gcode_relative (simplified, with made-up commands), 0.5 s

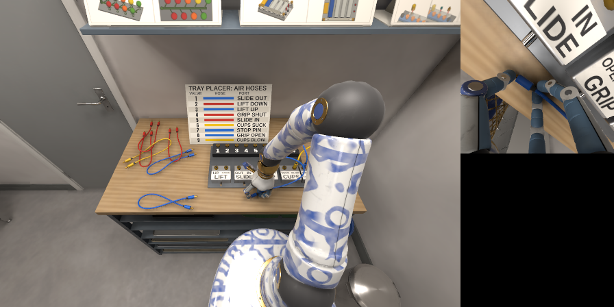R 398 28 17, -1 4 -100, 31 -95 -4, 26, tips 0 -46 148, 8 4 147, -8 4 147. Base. Head 0 50. Camera 17 151 735, 64 0 -77, 0 -100 0

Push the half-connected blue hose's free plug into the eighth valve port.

G91 G1 X-0.1 Y-2.3 Z2.8 A12.2 B3.9 C1.2 S25.5
M100 (thumb) 0.0 -2.4 -2.3
